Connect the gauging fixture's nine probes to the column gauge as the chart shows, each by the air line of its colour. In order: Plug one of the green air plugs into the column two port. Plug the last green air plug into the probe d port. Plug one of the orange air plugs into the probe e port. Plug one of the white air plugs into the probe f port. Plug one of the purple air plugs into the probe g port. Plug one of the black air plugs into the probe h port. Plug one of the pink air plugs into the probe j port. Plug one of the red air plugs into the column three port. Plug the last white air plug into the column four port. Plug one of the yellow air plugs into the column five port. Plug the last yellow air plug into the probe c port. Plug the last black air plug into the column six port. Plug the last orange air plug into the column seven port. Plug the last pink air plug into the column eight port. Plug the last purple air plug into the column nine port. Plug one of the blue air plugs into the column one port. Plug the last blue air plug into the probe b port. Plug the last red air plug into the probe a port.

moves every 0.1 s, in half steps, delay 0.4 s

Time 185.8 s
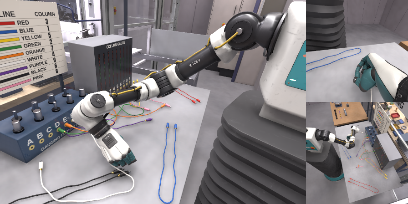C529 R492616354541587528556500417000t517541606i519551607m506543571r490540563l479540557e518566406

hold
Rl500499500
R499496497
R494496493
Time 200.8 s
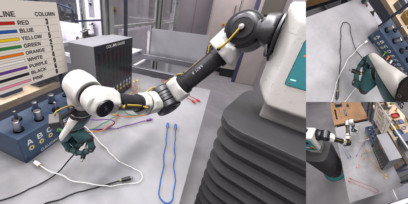C529 R458601339541591493412542521002t518534606i518557608m507545563r490543556l478542551e519574386

R490490494497538514500
R489490495497538514500
R491492496497540514500
R491492496497540514500
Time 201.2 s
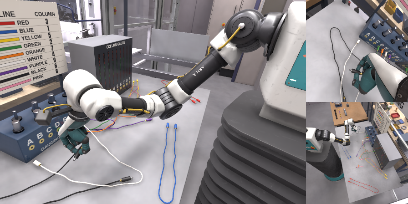C529 R454599338530594482418534545002t518534606i518557608m507545563r490543556l478542551e520576382

R492492494496540516500
R492492494494538515500
R492490494494538515500
R491490496494538515500
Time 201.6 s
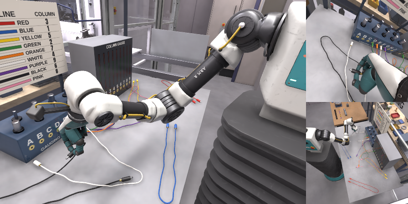C529 R451598337515595474429529565002t518534606i518557608m507545563r490543556l478542551e522577378

R491492496496538516500
R493494495495538517500
R493494495494538519500
R493492495494538519500
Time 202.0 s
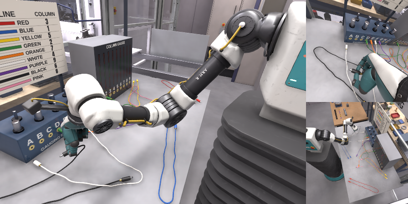C529 R448597336498595469446525581002t518534606i518557608m507545563r490543556l478542551e523578374

R495492496494538519500
R495492496494538519500
R495494496495538517500
R493494495496538516500
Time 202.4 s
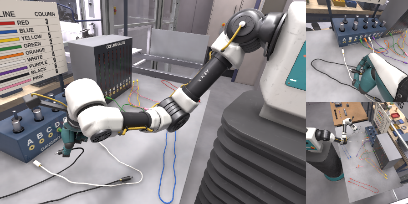C529 R445596335479592468466524591002t518534606i518557608m507545563r490543556l478542551e525579369

R493492495496538516500
R493492495497536512500
R492490494499530508500
R493492497500522504500
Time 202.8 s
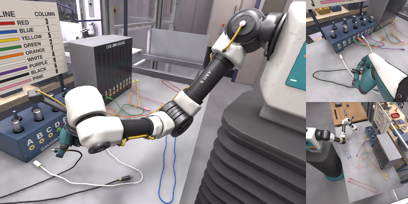C529 R443595334460587473488524596002t518534606i518557608m507545563r490543556l478542551e527580363

R496494498
hold
hold
hold
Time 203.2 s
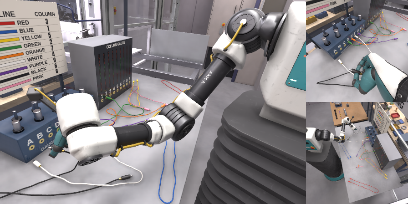C529 R441594334447583482509526596002t518534606i518557608m507545563r490543556l478542551e526578357

hold
hold
B494498493
B482494479
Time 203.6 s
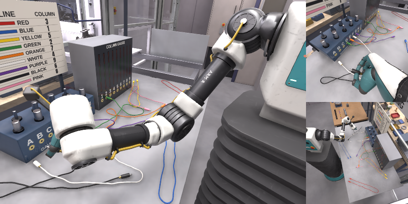C529 R440594334446583485513526596002t518534606i518557608m507545563r490543556l478542551e525577355

B469490463
B460487451
B455485445
B456486446
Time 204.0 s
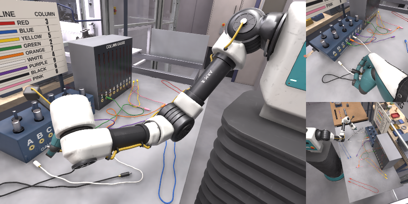C529 R440594335446583486514526596002t518534606i519557608m507545563r490543556l478542551e526577357

B461488452
B470490464
B483494479
hold
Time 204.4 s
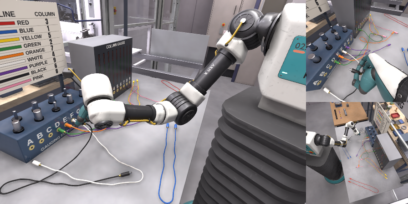C529 R447594373444583492526526593002t518534606i519557608m507545563r490543556l478542551e535577383

hold
hold
hold
hold
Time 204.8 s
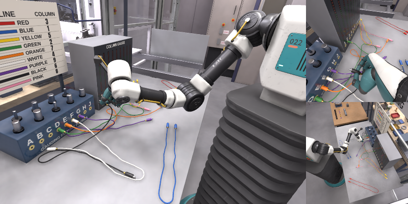C529 R457593402443582498536527589002t518534606i519557608m507545563r490543556l478542551e545577401

hold
hold
hold
hold
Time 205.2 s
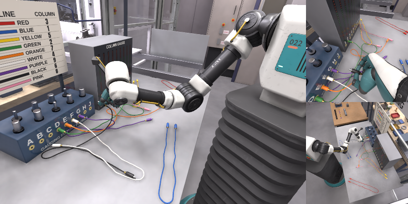C529 R456594401444583499536526590002t518534606i519557608m507545563r490543556l478542551e545577401

R503502499
R504514502e498518504
R504532502e498536504
R504550502e498552504
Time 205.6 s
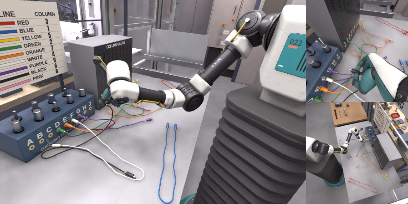C529 R456594402444583499536526589002t518534606i519557608m507545563r490543556l478542551e545577402

R503552499e499554502
R503546499e498550504
R503536499e495546502
R503520499e493540501
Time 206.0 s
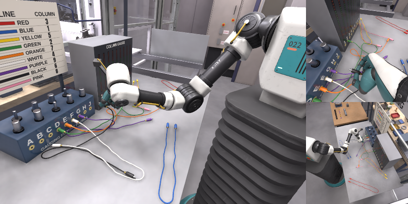C529 R456598402444583499536526589002t518534606i519557608m507545563r490543556l478542551e545580402

hold
hold
hold
hold
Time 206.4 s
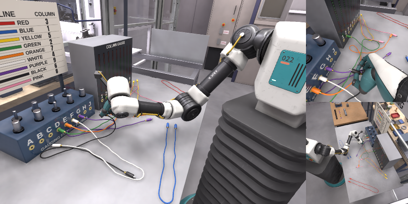C529 R456608402444583499536526590002t518534606i519557608m507545563r490543556l478542551e545590402

hold
R486506514501500498500
R467516528
R446526543500502496500
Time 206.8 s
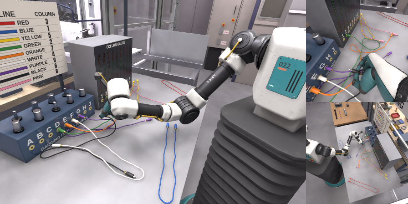C529 R456609402444583499536526589002t518534606i519557608m507545563r490543556l478542551e544593402

R439534548500502494500i501494497
R442532546t501507497i502493496
R455528536502500496500t501508497i502492496
R471516523t501509496i502491495
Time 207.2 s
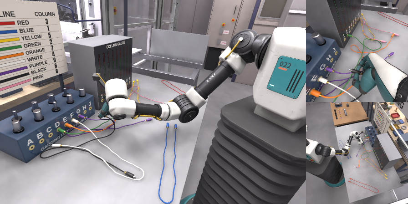C529 R453611404444583499537525590002t518534606i519557608m507545563r490543556l478542551e542591403

R485506511500500500500t501510495i501490494
R494500504t501509496i500491495
Rt501505498i500494497m500500499
Rt500505498
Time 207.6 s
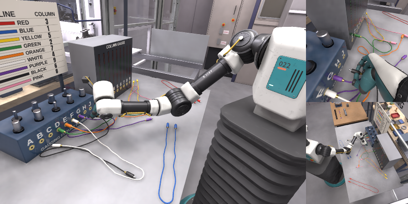C529 R442618413448585500538524589002t518534606i520556608m507545563r490543556l478542551e535585405

hold
hold
hold
hold
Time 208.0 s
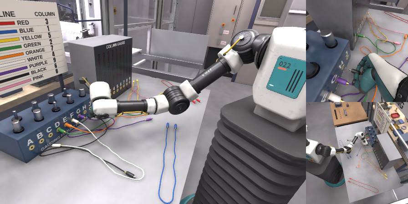C529 R439619414448585500538524589001t518534606i519556608m507545563r490543556l478542551e533584405

R504496500
hold
R504496502
hold
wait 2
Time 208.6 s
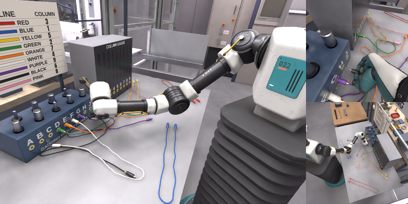C529 R440619414448585500538524589002t518534606i519556608m507545562r490543556l478542551e533584405

hold
R490492504
R479490509
R477490508
R487494505
R492494503
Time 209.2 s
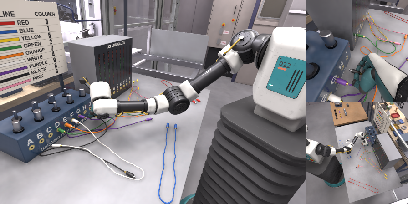C529 R440619415448585500538524589002t517534606i519556608m507545562r490543556l478542551e533584405

R494494504
R495494502
R495494502
R497494501
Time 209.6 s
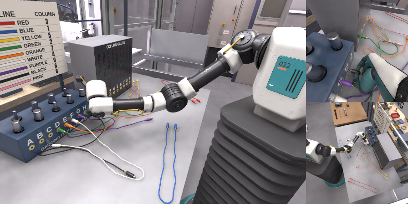C529 R435618416448585500539524589002t517534606i519556608m507545562r490543556l478542551e530580404

R498492499t501506497
Rt501508496i501492496m500500501
R500494500t502509496i502491496
Rt502510496i502490495
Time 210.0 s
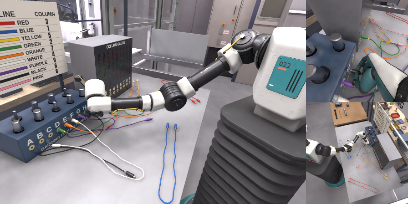C529 R434618417448585500539524589002t517534606i519556608m507545562r490543556l478542551e529579404

Rt502511495i502489494
Rt502512494i502488493
R500494500t503517490i504484489
R497494501t503518489i504482488
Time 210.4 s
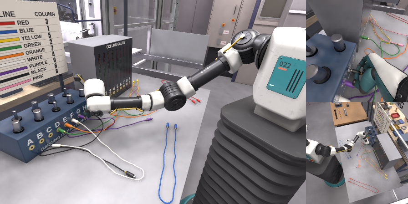C529 R434618417448585500539524589001t517534606i518557608m507545563r490543556l478542551e528578404

R493494501t503519489i504481487
R490494503
R488492504
R483492504
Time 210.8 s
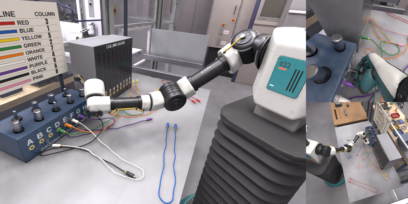C529 R434618417448585500539524589001t517535606i519557608m507545563r490543556l478542551e528578404

R483490504
R487490501
R494490500
R502494501
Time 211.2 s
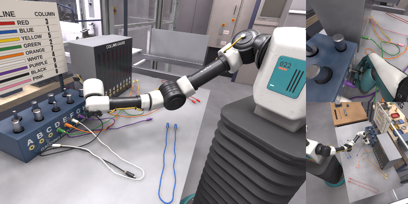C529 R433618417448586500539523589000t517535606i518557608m507545563r490543556l478542551e527577403

R506496500
hold
hold
hold
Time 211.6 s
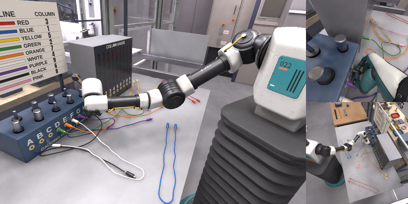C529 R432617417448586500539523589000t516536606i518557608m507545563r490543556l478542551e526576402

R502496501t501510495i502489494
Rt499500500i500499500
R502494501t500498500i500502500
R504490502t500496501i499504500
R511484500t500493499i499508499m500499503r500499502l500499501
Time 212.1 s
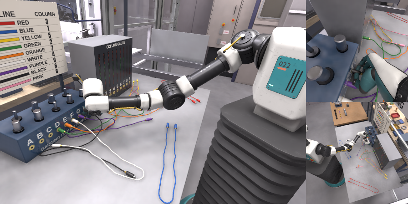C529 R432618417448585500539524589001t517535606i518557608m507545563r490543556l478542551e527577403

R520476499t500493500i499508499m500499507r500497503l501497503
R536464497498494499500t501498500i500504500m500498507r500498506l500499504
R549456496494484500500i500501500m500500506r500499504l500499503
R553458498488474497500m500500505l500501504
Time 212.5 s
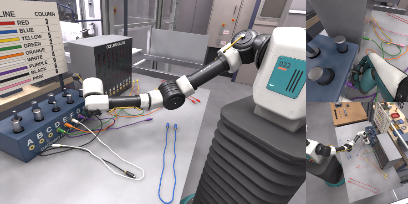C529 R432617417448585500539524589005t517532607i518560608m507545563r490543556l478542551e527577403

R548466498485466494500r500500502l501499504
R544472499486460492500l501499504
R541476500486460492500r500500502
R540476501486460492500r500500502
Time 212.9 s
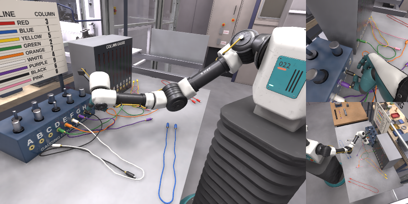C529 R439610417448585494533526591011t517528607i518565608m507543571r490541561l478540555e531582409

R538476503487460490500r500500502
R538480503487458490500r500500502
R535482504487458488500
R533484505487460488500
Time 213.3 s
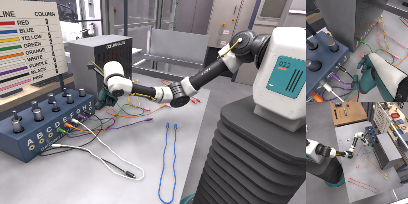C529 R447606416456586474511534594011t518529607i518565608m507543574r490540564l479539559e538586424

R527486507487460488500
R525488508488460487500
R522490509490460487500
R518490509490460487500
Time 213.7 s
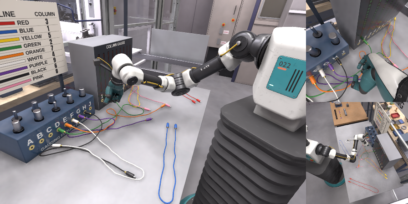C529 R455603416471586457488541590011t518529607i518565608m507543574r490540566l479539560e541581443

R514494512490460487500
R509494515493460486500
R507496516493460486500
R504498512495460487500
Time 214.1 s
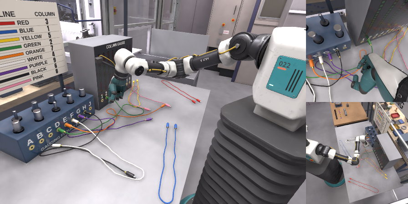C529 R460601417492584446468549581011t518529607i518565608m507543574r490540566l479539560e542567461

R501500513495460487500
R499502513497460486500
R497502514497460486500
R495502513497460486500
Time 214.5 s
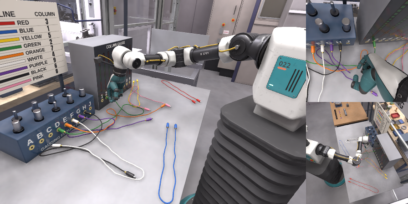C529 R463601420515580442453557567011t518529607i518565608m507543574r490540566l479539560e542554468

R493504512499462487500
R495504513500468489500
R495504513501476492500
R498500510500486496500
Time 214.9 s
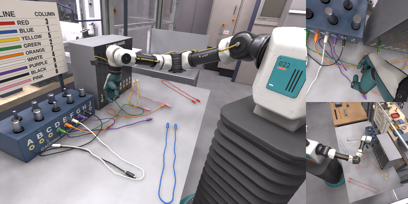C529 R463601423537576447442564551011t518529607i518565608m507543574r490540566l479539560e538560462

hold
R504496502
hold
R504496502502500501500
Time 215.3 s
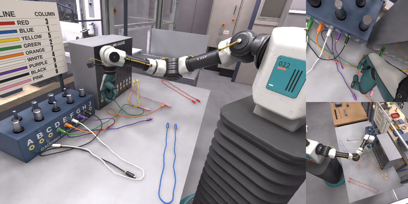C529 R462603426552573456438568539011t518529607i518565608m507543574r490540566l479539560e533565451

hold
R503496499
hold
B500500495
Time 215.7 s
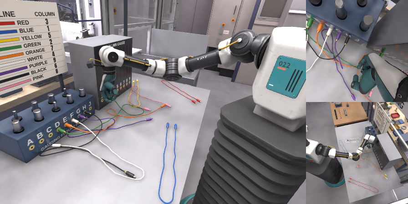C529 R462603427553572456438569538011t518529607i518565608m507543574r490540566l479539560e532565450

B500501481
B501502463
B502502450
B502502445
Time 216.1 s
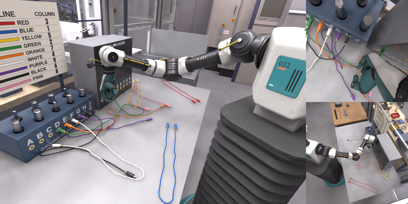C529 R462603427553573457438568538011t518529607i518565608m507543574r490540566l479539560e532565450

B502502449
B501502461
B500501480
hold
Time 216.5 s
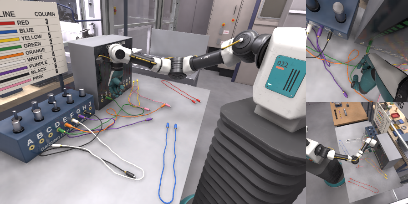C529 R469603444548573451443568545011t518529607i518565608m507543574r490540566l479539560e539565457

hold
hold
hold
hold
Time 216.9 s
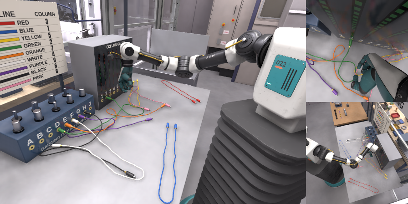C529 R476603457543573446447568550011t518529607i518565608m507543574r490540566l479539560e549565465

R512490496501492503500
R523484492502484505500
R529482492500474504500
R526486494498466506500
R522490494494460504500
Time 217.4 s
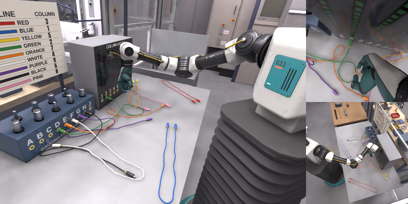C529 R476603457543573447447568550011t518529607i518565608m507543574r490540566l479539560e549565465

R519492495493460501500
R520492493491460501500
R520492493489460500500
R522494494489460500500
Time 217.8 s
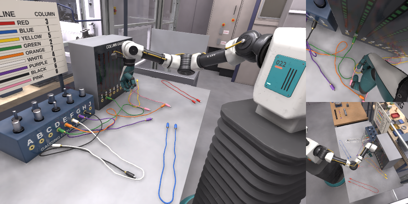C529 R480601456549574454438567541011t518529607i518565608m507543574r490540566l479539560e553563470

R524494495490460503500
R523494497490462504500
R523494497490462504500
R523496497488462504500
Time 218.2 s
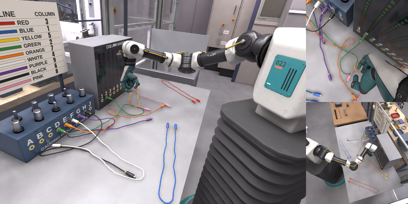C529 R484600455559572465429567519011t518529607i518565608m507543574r490540566l479539560e554561471

R523498497486462503500
R523500497485462505500
R520502498482462506500
R520502499482464508500
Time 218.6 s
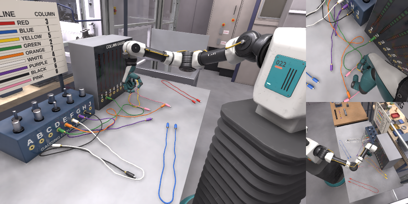C529 R489599455566572477426567494011t518529607i518565608m507543574r490540566l479539560e555559473

R517504501480466507500
R517506501481466509500
R514510502478468511500
R512510503478470512500
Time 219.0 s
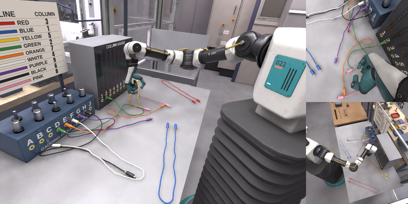C529 R493600455569572487429562468011t518529607i518565608m507543574r490540566l479539560e557557476

R509514504475472514500
R504516506474474515500
R501518507473476519500
R500520506473482524500
